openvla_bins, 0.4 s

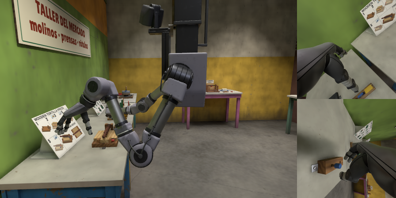R -299 185 1712, 45 71 54, -68 -12 72, 42, tips 15 18 124, 23 76 125, 5 75 125, -11 40 66, -27 38 59. L -303 137 795, -2 98 18, 99 5 -13, 96, tips 15 12 123, 26 -106 124, 5 -106 125, -16 -106 122, -40 -102 103. Base. Camera 566, -1 -99 -17

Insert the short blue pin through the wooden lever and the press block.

128 147 133 129 129 127 67 128 135 127 127 125 128 128 124 127 128 128 128 128 128 128 128 128 128 128 128 128 255 128 128 128 128 128 128 128 128 128 128 128 128 128 128 128 128 128 128
